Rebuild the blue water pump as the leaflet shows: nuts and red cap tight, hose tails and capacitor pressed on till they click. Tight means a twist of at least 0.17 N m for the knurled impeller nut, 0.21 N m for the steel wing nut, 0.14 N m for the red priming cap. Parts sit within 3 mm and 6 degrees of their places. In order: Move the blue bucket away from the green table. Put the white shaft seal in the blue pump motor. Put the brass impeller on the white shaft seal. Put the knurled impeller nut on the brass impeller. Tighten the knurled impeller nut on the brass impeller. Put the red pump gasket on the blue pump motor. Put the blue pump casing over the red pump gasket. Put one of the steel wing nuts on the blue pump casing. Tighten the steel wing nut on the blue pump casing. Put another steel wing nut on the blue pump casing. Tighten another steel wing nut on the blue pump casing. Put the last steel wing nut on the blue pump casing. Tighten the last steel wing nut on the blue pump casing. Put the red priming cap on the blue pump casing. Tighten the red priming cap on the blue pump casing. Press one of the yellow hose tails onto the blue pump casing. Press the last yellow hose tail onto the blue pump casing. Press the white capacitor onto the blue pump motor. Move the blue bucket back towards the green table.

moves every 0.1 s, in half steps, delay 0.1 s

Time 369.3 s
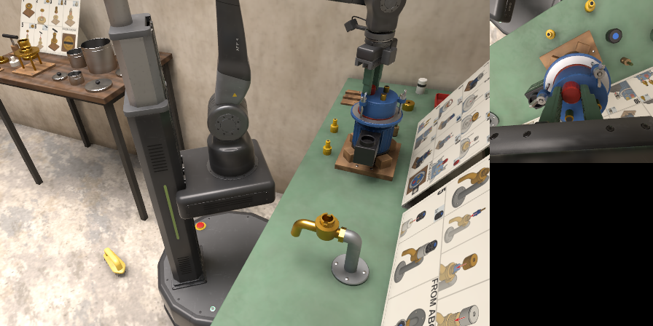C538 R577620477500600499586500550026e490531489

R495498503501620498500
R495498503501620498500
R497498503501620498500
R497498503501620498500
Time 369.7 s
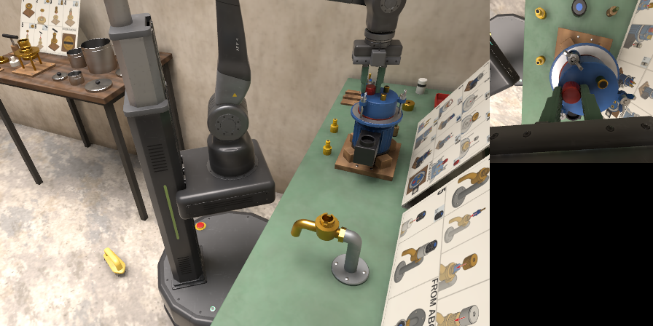C538 R577620477500600500593500464026e490531489

R497498501501620498500
R497498501500620500500
R497498501500612500500
R497498501500570500500
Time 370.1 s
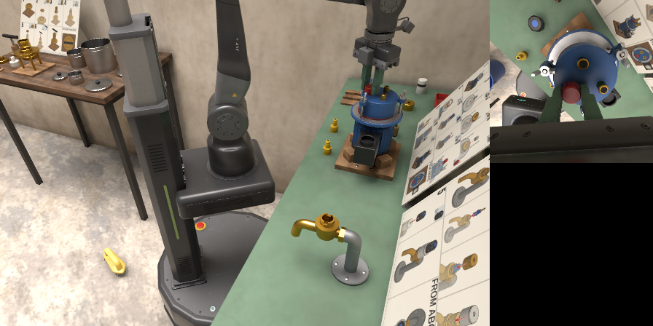C538 R577620478500600500532500405026e490531489

hold
R497498501500504500500
hold
hold
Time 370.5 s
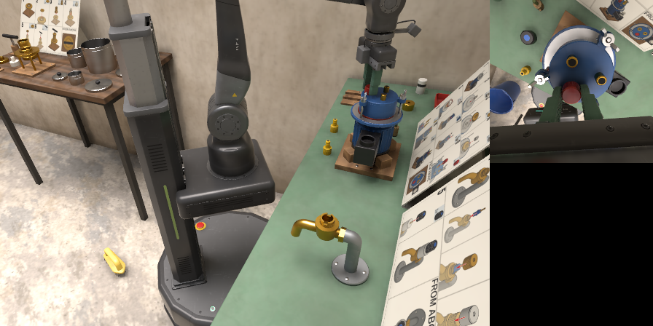C538 R577620478500600500521500402026e490531489

R497498501500496500515
R497498501500484500509
R497498501500446500500
R497498501500408500500
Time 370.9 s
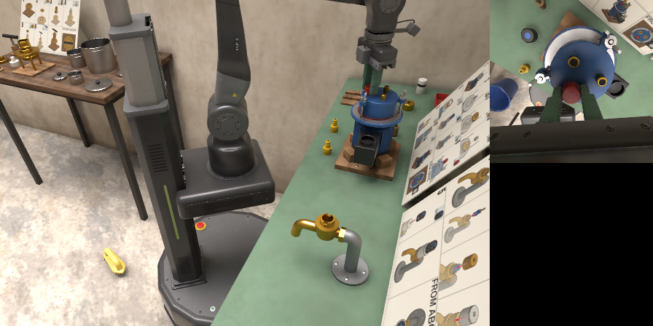C538 R577620478500600500538500408041e490531489

R500498500500390500500
R500500500500386500500
R500500500500386500500
R500500500500386500500
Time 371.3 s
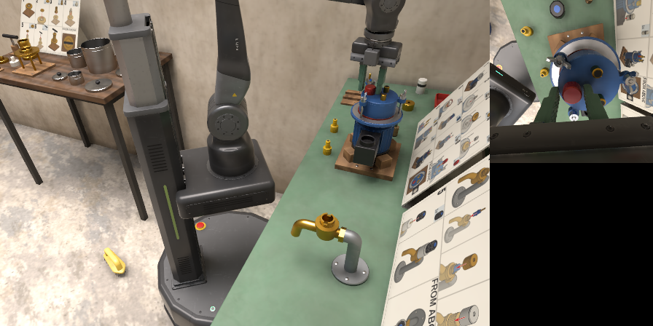C538 R577620478500600500594500467035e490531489

R500500500500386500500
R497500501500386500500
R497498501500386500500
R500498500500388500500
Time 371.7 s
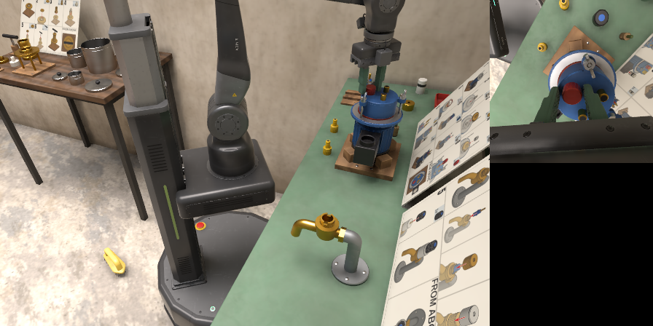C538 R577620478500600500587500549035e490531489

R500498500500388500500
R500500500500386500500
R498500499500386500500
R498500499499386502500
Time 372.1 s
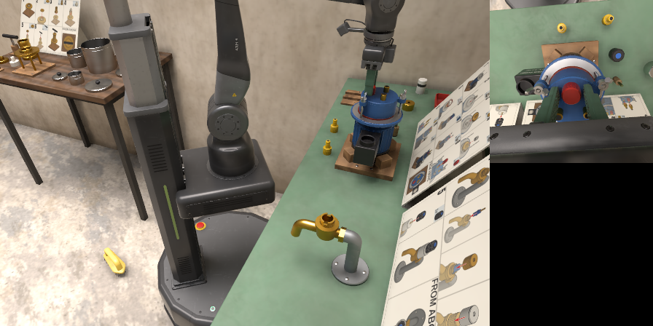C538 R577620478500600500521500598035e490531489

R500500500499386502500
R500500500500386500500
R497500501500386500500
R497498501500388500500
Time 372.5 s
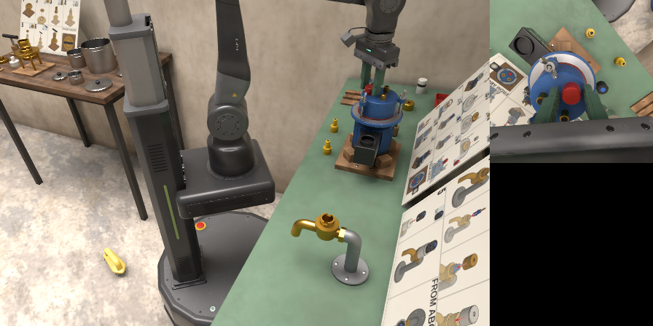C538 R577620478500600500440500580035e490531489

R500500500500388500500
R498500499500386500500
R497500501500386500500
R499498502500396500480
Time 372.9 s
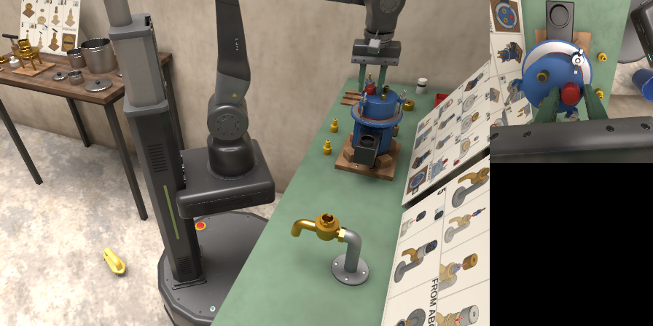C538 R577620478500600500400500508035e490531489

R500500500500448500500
R500500500500510500500
R498498499500564500500
R496498499500600500500
